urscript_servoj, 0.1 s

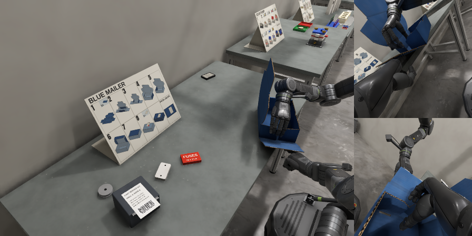R joints 41 12 -50 98 81 -74 -50, 339 107 845, -10 31 -94, -30 90 33, 54, tips 15 -17 121, 21 52 125, 4 52 124, -12 52 120, -26 73 112. L joints 52 84 -118 139 -49 -33 99, 237 207 766, 24 -18 -95, -76 57 -30, 0, tips 32 -78 95, 21 -144 96, 5 -40 64, -9 -38 59, -22 -38 55. Torso joints 268. Base. Camera 198 1049 1550, 48 -64 -60, -79 -61 1
servoj([0.7177, 0.2083, -0.8752, 1.7104, 1.4148, -1.3002, -0.8681]) # right
rq_move(111) # right
set_thumb([0.015, -0.017, 0.121]) # right
set_index([0.021, 0.052, 0.125]) # right
set_middle([0.004, 0.052, 0.124]) # right
set_ring([-0.012, 0.052, 0.120]) # right
set_little([-0.026, 0.073, 0.112]) # right
servoj([0.9117, 1.4654, -2.0521, 2.4267, -0.8585, -0.5808, 1.7312]) # left
rq_move(255) # left
set_thumb([0.032, -0.078, 0.095]) # left
set_index([0.021, -0.144, 0.096]) # left
set_middle([0.005, -0.040, 0.064]) # left
set_ring([-0.009, -0.038, 0.059]) # left
set_little([-0.022, -0.038, 0.055]) # left
set_torso([0.268])
set_base([0.000, 0.000, 0.0000])

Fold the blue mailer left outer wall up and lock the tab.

servoj([0.7636, 0.2123, -0.8524, 1.7524, 1.4445, -1.3418, -0.8081]) # right
set_thumb([0.016, -0.016, 0.121]) # right
set_index([0.020, 0.052, 0.124]) # right
set_ring([-0.012, 0.053, 0.121]) # right
set_little([-0.025, 0.074, 0.113]) # right
servoj([0.9117, 1.4654, -2.0520, 2.4268, -0.8597, -0.5811, 1.7322]) # left
set_index([0.030, -0.147, 0.092]) # left
set_middle([0.005, -0.040, 0.063]) # left
set_ring([-0.010, -0.038, 0.058]) # left
set_little([-0.022, -0.037, 0.055]) # left
set_base([0.000, 0.000, 0.0003])
